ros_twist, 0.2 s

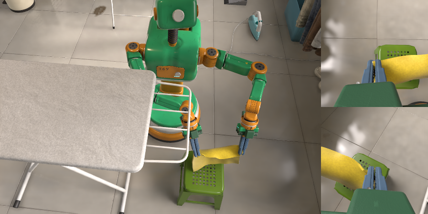R 471 155 495, 54 30 -79, 41 -91 -6, 3. L 448 352 508, 50 -1 -87, 9 -99 7, 3. Camera 944 49 1574, -55 -7 -84, -11 99 -1

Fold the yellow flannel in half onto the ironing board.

right_twist: {linear: {x: 0.005, y: -0.001, z: 0.096}, angular: {x: 0.00, y: 0.00, z: 0.00}}
right_gripper: {position: 0.001}
left_twist: {linear: {x: 0.001, y: -0.001, z: 0.100}, angular: {x: 0.00, y: 0.00, z: 0.00}}
left_gripper: {position: 0.000}
